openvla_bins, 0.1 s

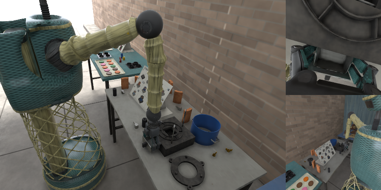R 52 302 1125, -4 84 54, 47 49 -73, 101. Base. Camera 892, 3 -84 -54

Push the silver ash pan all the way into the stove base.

128 122 124 128 128 128 230 128 128 128
